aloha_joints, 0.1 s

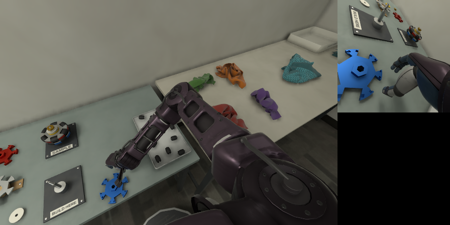R joints 74 18 -126 102 15 -46 92, 419 41 46, 0 0 -100, 80 60 0, 46, tips 13 10 105, 20 69 105, 5 69 105, -8 34 55, -17 33 50. Torso joints 752. Base. Head -31 50. Camera 117 -41 689, 55 -33 -77, -51 -86 0
[1.289, 0.315, -2.202, 1.786, 0.254, -0.809, 1.607, 0.57, 0.013, 0.010, 0.105, 0.020, 0.069, 0.105, 0.005, 0.069, 0.105, -0.008, 0.034, 0.055, -0.017, 0.033, 0.050, 0.752, 0.000, 0.000, 0.000, -0.537, 0.874]

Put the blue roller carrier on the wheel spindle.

[1.305, 0.323, -2.194, 1.839, 0.266, -0.852, 1.609, 0.57, 0.013, 0.010, 0.105, 0.020, 0.069, 0.105, 0.005, 0.068, 0.105, -0.009, 0.033, 0.056, -0.017, 0.033, 0.050, 0.752, 0.000, 0.000, 0.000, -0.536, 0.874]
